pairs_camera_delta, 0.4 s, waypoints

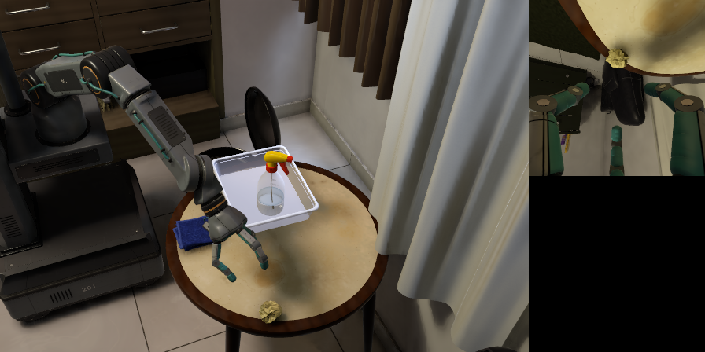R -31 206 1269, 51 85 15, 85 -52 5, 89, tips 0 -52 147, 45 26 147, -45 26 146. Camera 1666, 2 -72 -69

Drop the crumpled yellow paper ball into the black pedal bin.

position x=+1 y=+47 z=+43 grip=+1 thumb thumb_x=+0 thumb_y=-1 thumb_z=+0 index index_x=+0 index_y=+0 index_z=+0 middle middle_x=+0 middle_y=+1 middle_z=+0
